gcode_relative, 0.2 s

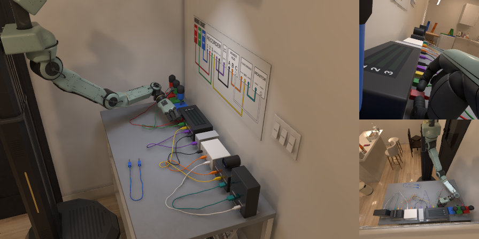R 739 74 832, 39 -37 -84, -13 -93 35, 2, tips 20 40 128, 26 68 130, 8 54 76, -14 52 67. Base. Camera 211 -1566 1894, 26 81 -52, 95 -32 -1

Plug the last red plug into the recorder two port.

G91 G1 X1.8 Y0.0 Z0.0 A0.0 B0.0 C0.0 S0.0
